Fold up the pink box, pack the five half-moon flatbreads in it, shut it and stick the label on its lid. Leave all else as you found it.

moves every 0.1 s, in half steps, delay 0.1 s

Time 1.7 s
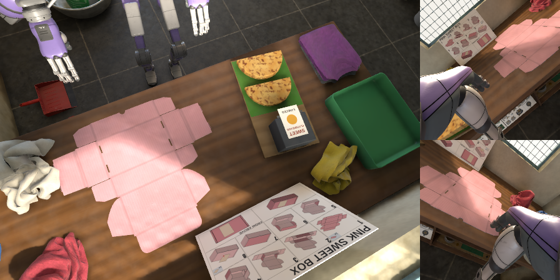C574 R405670360500600500530500405096t515488623i521606624m504606625r487607622e347670411 L500661402500600500470500596096t515512623i521394624m504394625r487393622e558645442

hold
R500496500 L500494500
R499482502e502486501 L499482502e499484502
R499468502e502470504 L499468502e498470506
R500454500e502456504 L499456502e498458509
R502450501500500500500e506456500 L502450501e496456507
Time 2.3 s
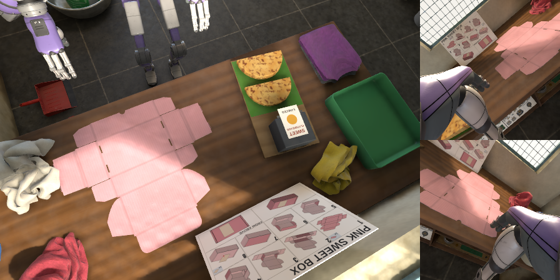C574 R405663360500600500530500405096t515488623i521606624m504606625r487607622e348664411 L499654402500600500470500596096t515512623i521394624m504394625r487393622e558639443

R500444500e507454495 L501444498498500499500e495454503
R500450500e505460497 L500450500e495460503
R500458500e506464500 L500458500e496464505
R501460498e503462503 L500460500e498462506
R501456498e503458503 L500458500e496460505
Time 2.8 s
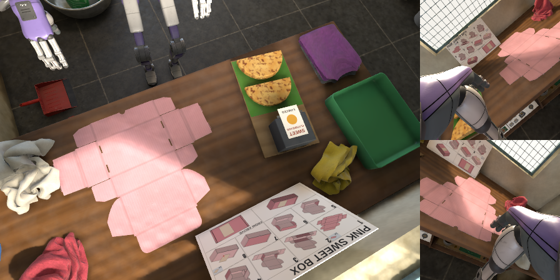C574 R405650360500600500530500404096t515488623i521606624m504606625r487607622e349652410 L500641402501600499470501595096t515512623i521394624m504394625r487393622e557628444

R500456500e504460501 L500456500e496460505
R500458500e503460503 L500458500e498460506
R500468500e499464507 L500468497502500501500e499466507
R501484498e496478507 L500484497e499480507
Re500494503
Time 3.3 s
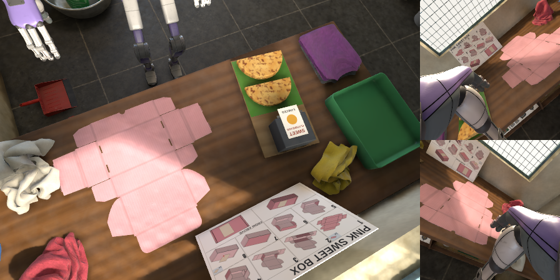C574 R405641360500600499530499405096t515488623i521606624m504606625r487607622e350643411 L500632402500600500470500596096t515512623i521394624m504394625r487393622e556618446

hold
hold
hold
B501499500
B504496502
R498500499 B509491504
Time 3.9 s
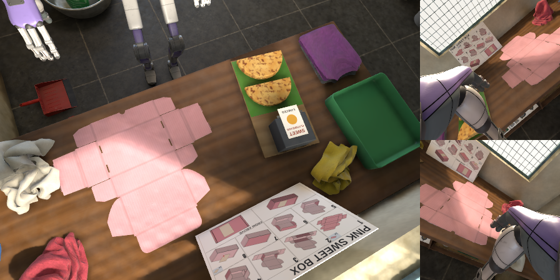C574 R405641359500600499530499405096t515488623i521606624m504606625r487607622e350643410 L499632402500600500470500595096t515512623i521394624m504394625r487393622e556618445

B515485505
B521480507
B525476509
B529472510
B531469511
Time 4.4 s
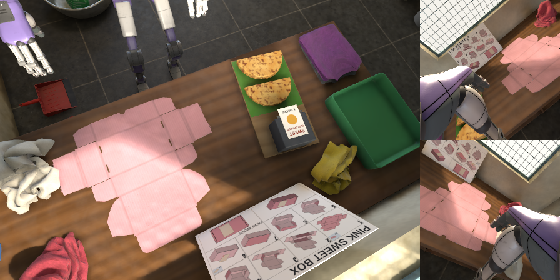C574 R401641343500600499533500405096t515488623i521606624m504606625r487607622e345643393 L495632389500600500467500595096t515512623i521394624m504394625r487393622e550618434

B533468512
B536465513
B537464513
B537464513
B537464513
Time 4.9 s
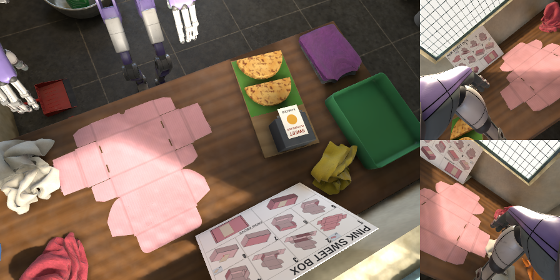C574 R397641317500600500537500407096t515488623i521606624m504606625r487607622e338643364 L488632367500600500463500593096t515512623i521394624m504394625r487393622e541618415

B535466513
B533469512
B530471510
B527474509
B523477508
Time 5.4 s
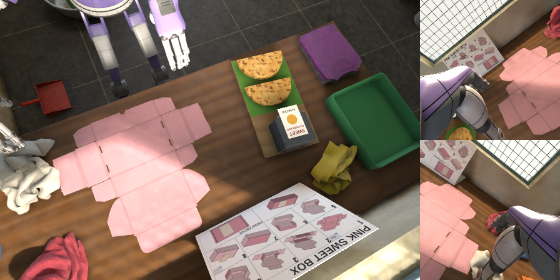C574 R394641293500600500541500409096t515488623i521606624m504606625r487607622e333643338 L483632347500600500459500591096t515512623i521394624m504394625r487393622e534618397

B518482507
B513488505
B508493503
hold
hold
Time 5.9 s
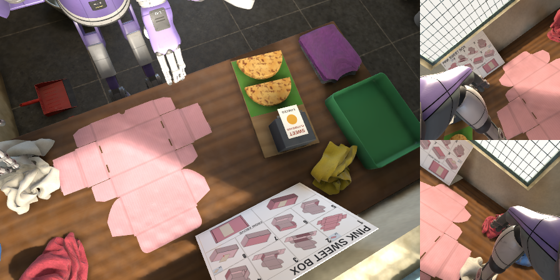C574 R393641284500600500543500410096t515488623i521606624m504606625r487607622e332643328 L481632339500600500458500591096t515512623i521394624m504394625r487393622e531618391

hold
L502500501
hold
hold
hold
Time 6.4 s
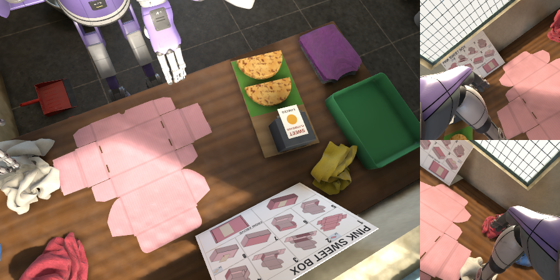C574 R393641285500600500543500410096t515488623i521606624m504606625r487607622e332643328 L482632340500600500458500591096t515512623i521394624m504394625r487393622e532618391

hold
Rm500498500
Ri498500500m500481499r500489501
Ri496500500m500456485r500458494
Ri495500500m502444462r502436467
Rm502458456r503448447
Ri498500500m502481468r502476456
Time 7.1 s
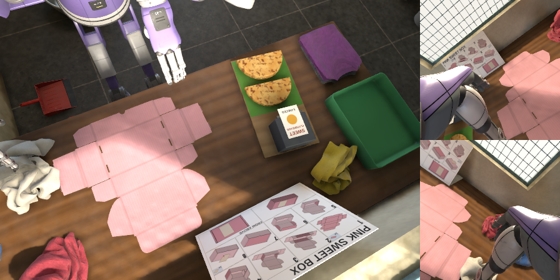C574 R393641284500600500543500410076t515488623i517605624m505553600r488551604e332643328 L482632340500600500458500591096t515512623i521394624m504394625r487393622e532618391

Rr501496478
Rm500499493r500499493
Rm500500495r500500495
L500500497
L496502489500500503500
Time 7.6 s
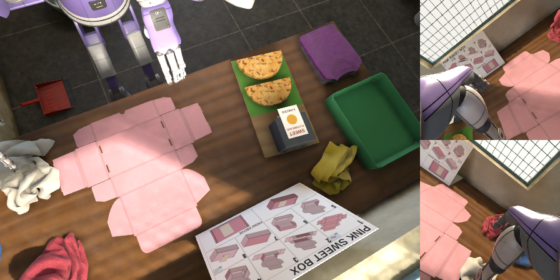C574 R393641284500600500543500410072t515488623i516605624m506544575r490540567e332643328 L482632340500600500458500591096t515512623i521394624m504394625r487393622e532618391

L492504475502502507500
L488508458503502508500
L484512442504502511500e482508472
L479518426502502513500e481508470
L476526414504502514500e475508465
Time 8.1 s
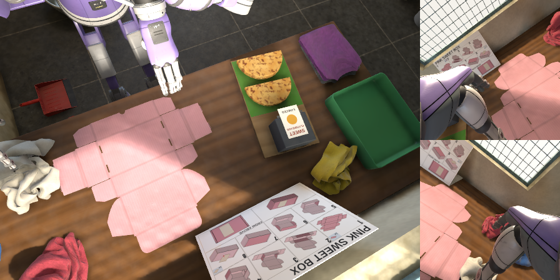C574 R393641285500600500543500410072t515488623i516605624m506544574r490540566e332643328 L478634329492600503459494591096t515512623i521394624m504394625r487393622e528620384

L479534405504500514500
L481548394502498513500
L484556389499498510500e458522454
L489566387499498507500e457522458
L492572393497496503500e454524461
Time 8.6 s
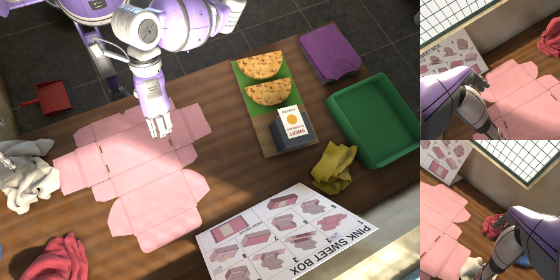C574 R393641284500600500543500409072t515488623i516605624m506544574r490540566e332643328 L472646301481598507460486591096t515512623i521394624m504394625r487393622e516625372

L496580397496496499500e449522459
L504584406495498493500e449524464
L510584414495498490500e446522464
L513578427493498489500
L515572439493498486500
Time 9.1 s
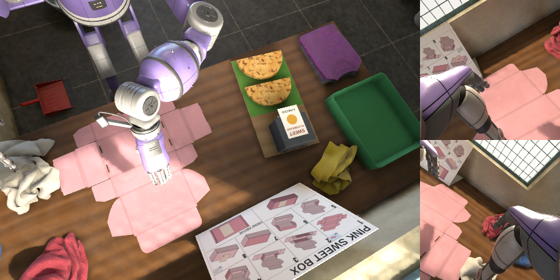C574 R393641284500600500543500409072t515488623i516605624m506544574r490540566e332643328 L473668276485599505458489590096t515512623i521394624m504394625r487393622e502631362

L516562451493498484500
L515554461495500485500
L516542469495500488500
L514532478495500490500
L509520487497502492500
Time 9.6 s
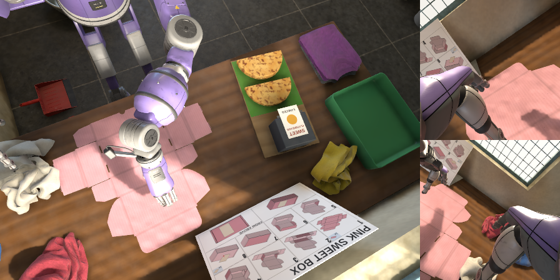C574 R393641284500600500543500410072t515488623i516605624m506544574r490540566e332643328 L478682264497600501456497590096t515512623i521394624m504394625r487393622e491636358

L504510493
hold
hold
hold
R504502498500498500500
R519510490503492497500
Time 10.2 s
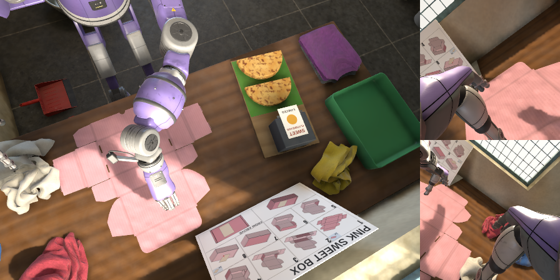C574 R393641284500600500543500410072t515488623i516605624m506544574r490540566e332643328 L479684263500600500457500590096t515512623i521394624m504394625r487393622e490636357

R539522479505484494500e516504490
R564536465508474491500e527504484
R586548458509466489500e541510477
R604560452507464485500e549510474
R618574446506462484500e559508471
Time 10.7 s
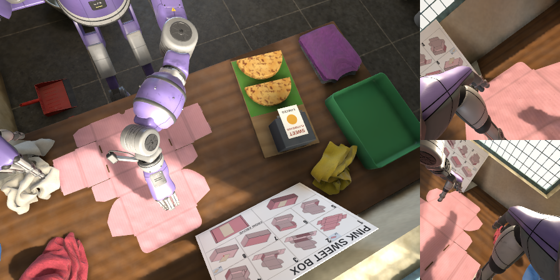C574 R410650277506600507561502421072t515488623i516605624m506544574r490540566e342645323 L479684263500600500457500590096t515512623i521394624m504394625r487393622e490636357

R622582444502464483500e563506472
R615584446495470485500e562504477
R605588445488476487500e562504480
R589582445484482491500e560500483
R572576446480486496500e556496484 Le500494500
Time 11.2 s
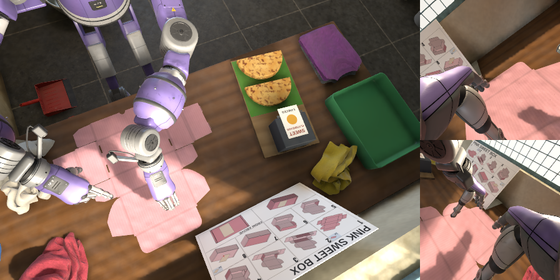C574 R441672262515598508581492442072t515488623i516606624m506544574r490540566e360646316 L479684263500600500457500590096t515512623i521394624m504394625r487393622e490636357

R552560452479492497500e543494490
R535546459480496499500e535496493
R520530470484498500500e524498497
R509514484490498499500e510498498
R502504494
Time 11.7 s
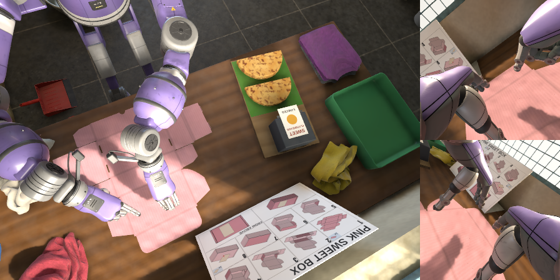C574 R451685251516599495585484450072t515488623i516606624m506544574r490540566e368644314 L479684263500600500457500590096t515512623i521394624m504394625r487393622e490635357

hold
hold
hold
Rt500504501i500496501 L501540496498498499500
Rt500510501i500491501 L504580493
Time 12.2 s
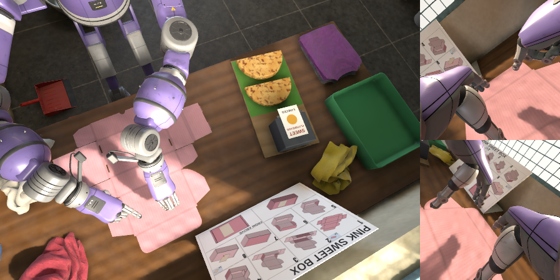C574 R452685250516598494585483450072t515488623i516605624m506544574r490540566e368644314 L479685262500600500457500590096t515512623i521394624m504394625r487393622e490637357

Rt500511501i500489501 L505596491
Rt500512500i499487497 L503588490
Rt500510495i499487489 L501572496
R499502502t500512488i501486483 L503548500
R500516500t500512483i501491486 L516528509
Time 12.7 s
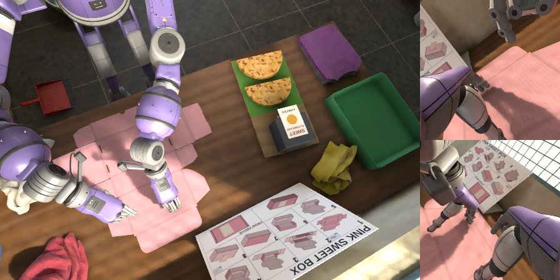C574 R451685250516598494585483450043t515505622i515584619m506544574r490540566e368644314 L480706260500600499456501590096t515512623i521394624m504394625r487393622e481646357

R501532498t500506489 L531526522
R503540497t500505493 L545524528e561510521
R501540498t500503499i500497499r500500499 L549524532t496500500e560508522
R500538497499500502500t500502498i500499500r500501500 L546524532t494499500m497502502e550510525
R501536496r500501500 L545524531e546510523
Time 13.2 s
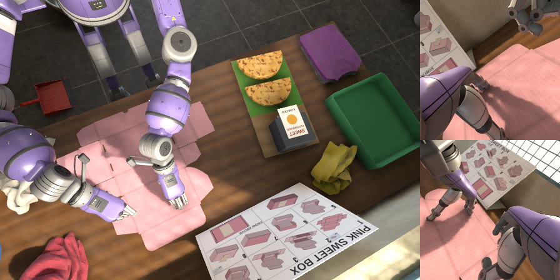C574 R451694251516598494585483450029t516516608i516577607m506544574r490540566e369649315 L487707265501600497457503590096t519514622i521394624m506390624r487393622e494647361

R503538497i500501500r500500501 L545524531t493497501m497505503
R501538498 L542524531t493496501m497507503
R503522500 L529524522t493495501m497509503
L515524513t494494502m497511503
Rr500500499 Lm497513503
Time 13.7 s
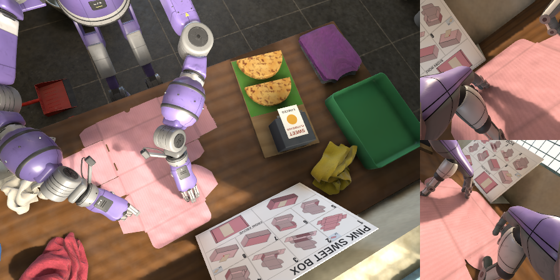C574 R451701251516598493585483450029t516517607i516577607m506544574r490540567e370652316 L494707269501600497457503590096t516515622i521394624m505387624r487393622e502647365

Lm497514503
Lt494493502m498515503
Lm498517503
R503502497 Lt494492502m498518502
R504502495 Lt494492502m498519502
Lt494491502m498519502
Lm499518503
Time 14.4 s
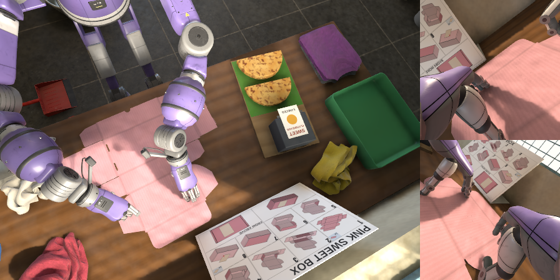C574 R452701250516598493585483450029t516517607i516577607m506544574r490540566e371652316 L495707269501600497457503590096t515514622i521394624m503391624r487393622e502647365

Lm499518503
Lt495491502
R493504489502500501500 L508526509
R479506472500498503500 Lt497492502m499517503
R472512462502496504500 Lm500517503
R475522465500494506500
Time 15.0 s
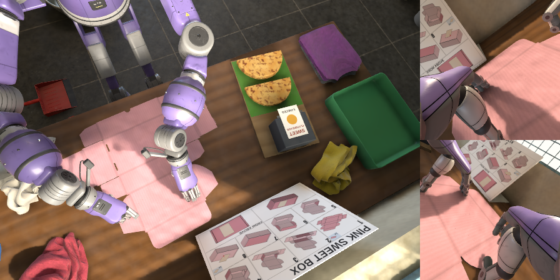C574 R448702247515599494586484451029t516517607i516577607m506544574r490540566e374652316 L495706269501600497457503590096t513513623i521394624m503393625r487393622e503647365

R487536473501496511500 Lt498492502
R503548484501498517500
R516542493501500517500 Lt499492502
R525522495
R522506495500500494500 Lt499492502
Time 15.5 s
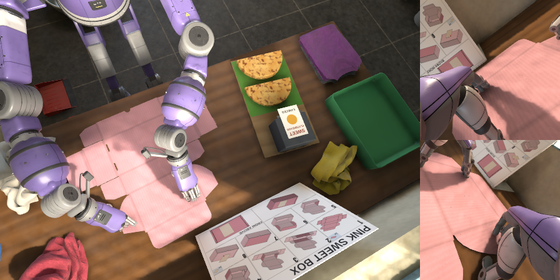C574 R447711242504600495588494453028t515517607i516577607m506544574r490540566e389650316 L495706269501600497457504590096t514512623i521394624m504393625r487393622e503647365

R511502496497500479500 Lt499492502m499517502
R504498498496500468500t501500500
R500496500497500463500t502501500
R502496501497500463500 Lt500493502m500517502
R503496500496500462500
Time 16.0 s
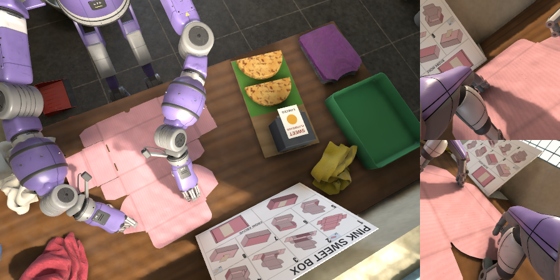C574 R449709242527596493584473454030t515516607i516577607m506544574r490540566e380657318 L495706269501600497457503590096t514512623i521394624m503394625r487393622e503647366

R503494500496500462500
R503492503497500463500t503502499
R506490502497500463500
R510484503497500466500 Lt500492502m501516502
R517476504498500477500
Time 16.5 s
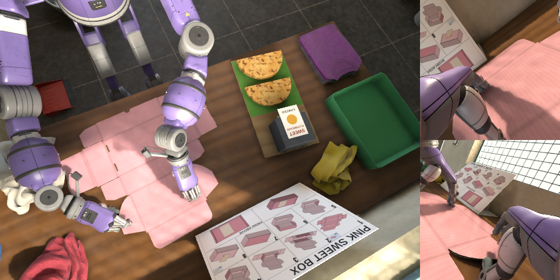C574 R449704242556582490571446455029t516517607i516577607m506544574r490540566e378665322 L495706269501600497457503590096t514512623i521394624m503394625r487393622e503647366

R519474506500502494500t499500500e482502500 Lt500492502
R517476504500502503500
hold
Rt499499500
R501502498 Lt500491502
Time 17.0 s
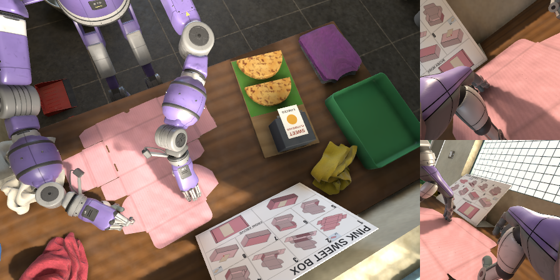C574 R453699243560579489568442455028t516517607i516577607m506544574r490540566e375665322 L496706270501600497457503590096t515512623i521394624m504394625r487393622e503647366

Lm500515503
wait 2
Lt500490502
R503504497 Lt500491502
Lt500492502
R501504498 Lt500494501m501515502
R500504497 Lt499495501
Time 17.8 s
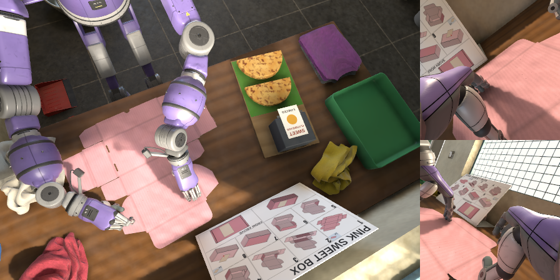C574 R453699243560579489568442455029t516516607i516577607m506544574r490540566e375665322 L495706270501600497457504590096t515512623i521394624m504394626r487393622e503647366

Lt499496500
hold
hold
Lm500514502
hold
hold
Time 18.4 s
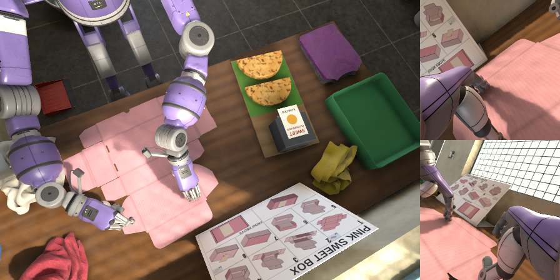C574 R453699243560579489568442455029t516516607i516577607m506544574r490540566e375665322 L496706270501600497457503590096t515512622i521394624m504394626r487393622e503647366

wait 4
Lm501513501
Lt500496501
hold
R500506497501500508500
R495512496503498521500 L500528506
R492514493504498530500
R491516492504500532500 Lt499495501
